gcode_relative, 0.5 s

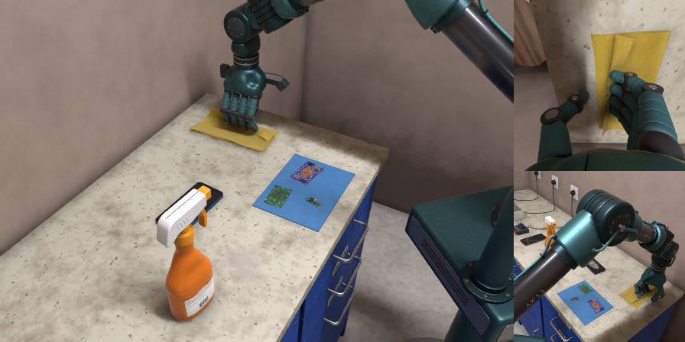R 527 455 23, 0 0 -100, -74 67 0, 32, tips 0 -26 144, 35 24 146, 12 24 147, -12 24 146, -35 24 147. Camera -442 688 681, 74 -20 -64, -26 -97 -1

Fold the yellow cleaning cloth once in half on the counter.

G91 G1 X11.1 Y-22.7 Z-0.2 A0.0 B0.0 C0.0 S32.2
